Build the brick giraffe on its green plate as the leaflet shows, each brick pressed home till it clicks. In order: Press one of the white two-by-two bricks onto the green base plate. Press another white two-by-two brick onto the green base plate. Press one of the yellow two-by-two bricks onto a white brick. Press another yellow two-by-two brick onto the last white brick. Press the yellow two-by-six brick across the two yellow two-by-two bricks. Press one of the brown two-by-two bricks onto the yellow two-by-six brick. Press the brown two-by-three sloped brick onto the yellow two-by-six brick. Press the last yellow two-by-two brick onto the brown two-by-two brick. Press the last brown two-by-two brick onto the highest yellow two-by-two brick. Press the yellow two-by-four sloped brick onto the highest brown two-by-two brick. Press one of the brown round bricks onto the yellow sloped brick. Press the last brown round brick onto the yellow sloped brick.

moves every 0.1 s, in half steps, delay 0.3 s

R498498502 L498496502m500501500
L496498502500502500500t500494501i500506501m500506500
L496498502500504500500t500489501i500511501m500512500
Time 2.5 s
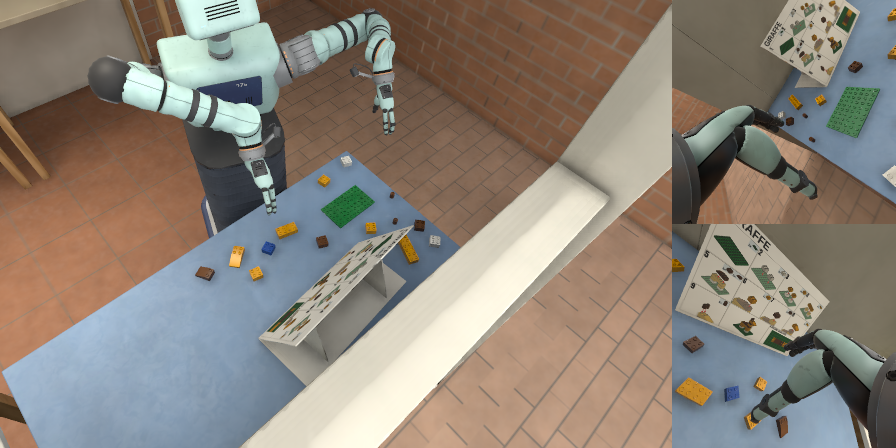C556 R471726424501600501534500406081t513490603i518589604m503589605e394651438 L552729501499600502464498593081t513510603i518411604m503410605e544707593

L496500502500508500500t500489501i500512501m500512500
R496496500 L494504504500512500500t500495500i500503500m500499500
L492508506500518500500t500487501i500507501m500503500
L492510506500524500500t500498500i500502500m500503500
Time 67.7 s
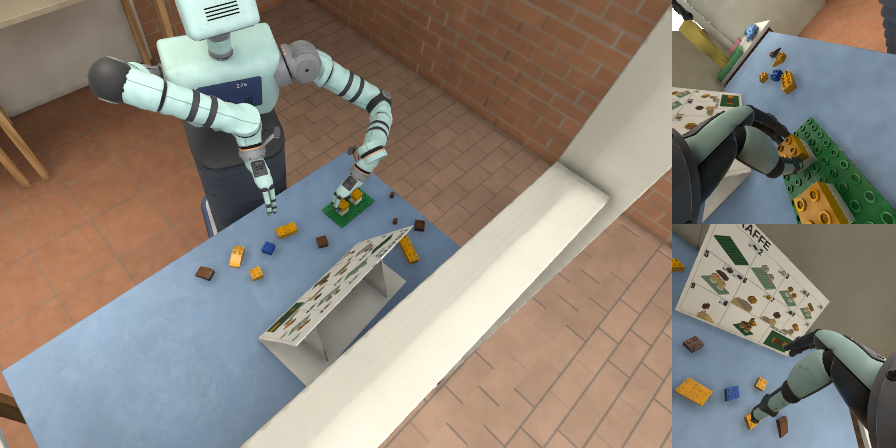C556 R471726424501600501534501406081t513490603i518589604m503589605e394651438 L524777455499600501569499573027t512481604i518442605m504442605e554747542

hold
L498500500
L498502500
L498500502
L498500502
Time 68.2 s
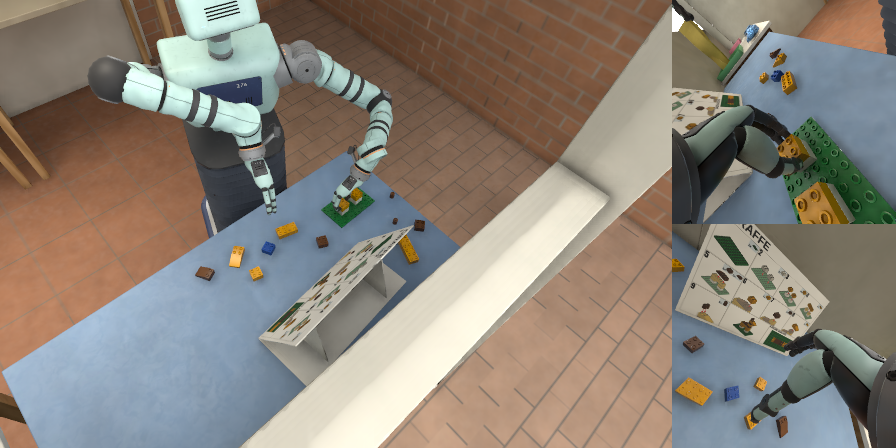C556 R471726424501600501534500406081t513490603i518589604m503589605e394650438 L524777455499600501569500573027t512481604i518443605m504442605e554747542

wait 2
Lt501491499i500506499m500503500
Lt500501500i500501500m500501500
Li500499500m500499500
Lt500501500i500498500m500498500
Lt500501500i500498500m500497500
Lt500502500i500497500m500497500
Lt500508500i500492500m500492500
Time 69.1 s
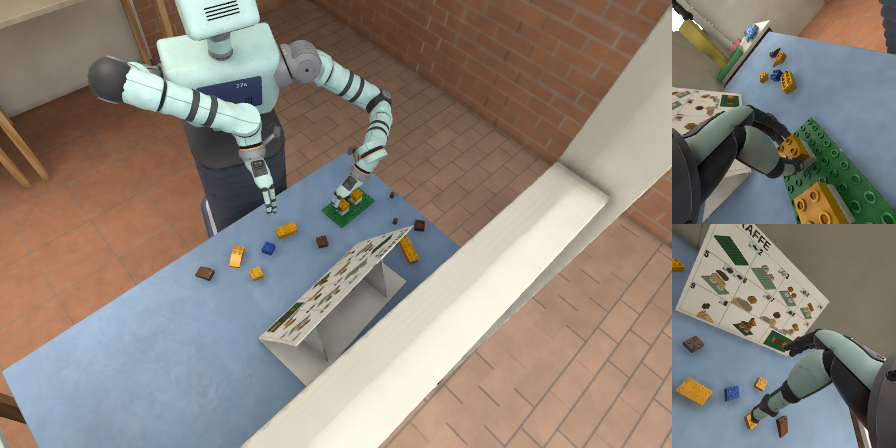C556 R471726424501600501534501406081t513490603i518589604m503589605e394651438 L524777455499600501569500573030t512483605i518441605m504441605e553747542

Li500491500m500492500
hold
hold
hold
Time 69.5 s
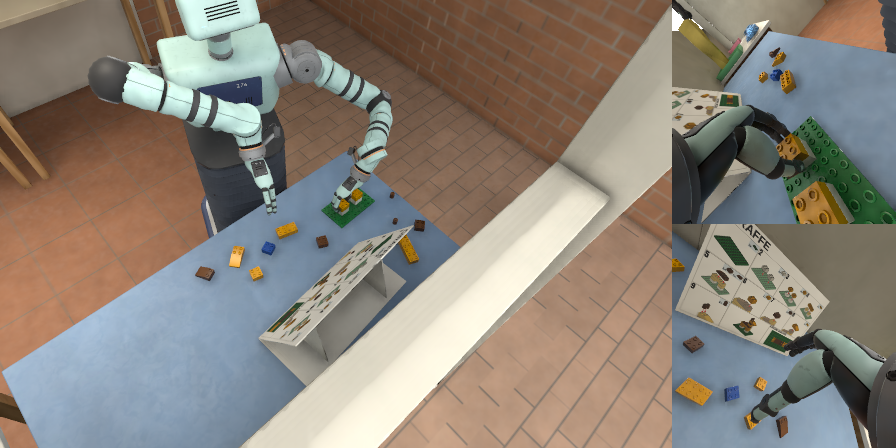C556 R471726424501600501534501406081t513490603i518589604m503589605e394650438 L524778455499600501569500573040t512487605i518436605m504435605e553747542

Lt501500500
Li499500500
hold
L498494502
L498488502
L498478502
L498466502
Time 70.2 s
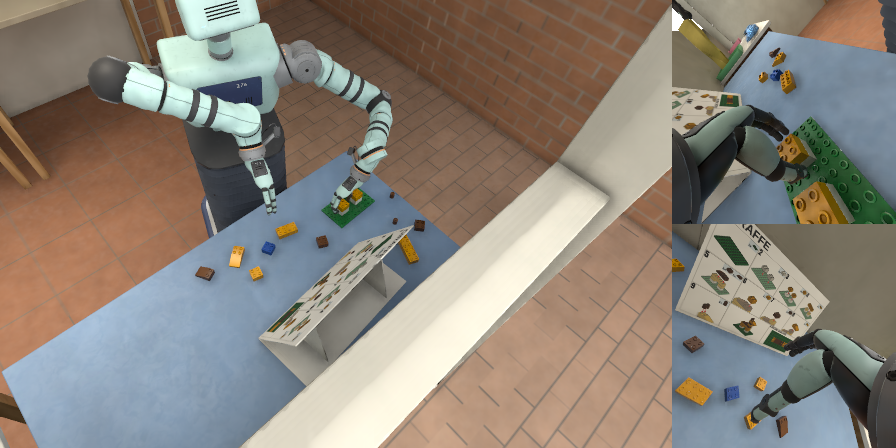C556 R471726424501600501534501406081t513490603i518589604m503589605e394650438 L524778455499600501569500573048t513491605i518431605m504430605e554747542

L500454500e513478487
L504444496500502500500
L518444489500506500500
L539450480500512500500
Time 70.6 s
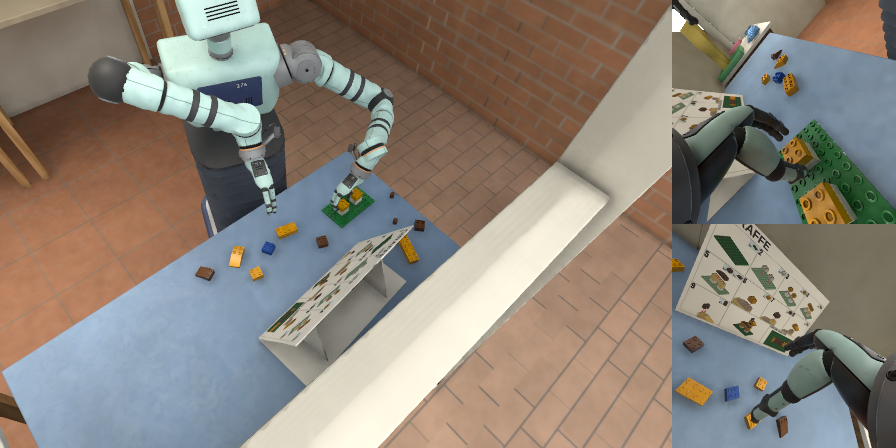C556 R471726424501600501534501406081t513490603i518589604m503589605e394651438 L524772455500600501569499572048t513491605i517431605m504430605e556743541

L553458474500516500500
L559462470500518498500
L561464468500518498500
L563464469500518498500e502480448
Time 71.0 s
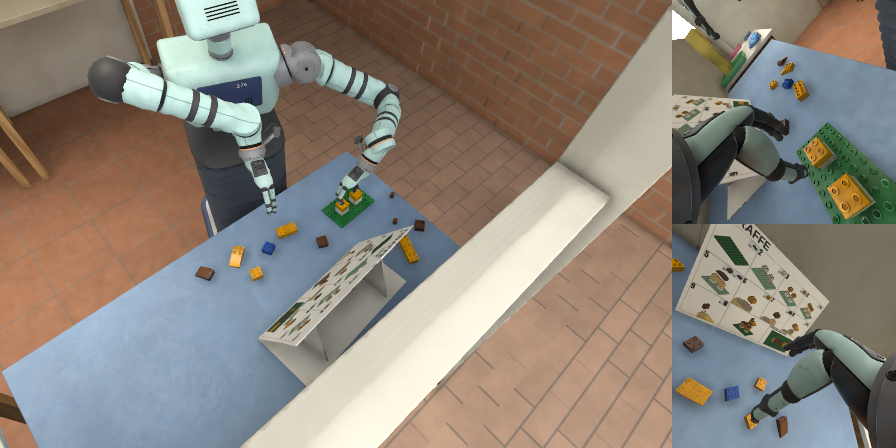C556 R471726424501600501534500406081t513490603i518589604m503589605e394651438 L530761452500600501574499568048t513491605i517431605m504430605e559735535

L561466470500518498500
L561466468498518498500
L561464466498518498500
L563464469500518498500
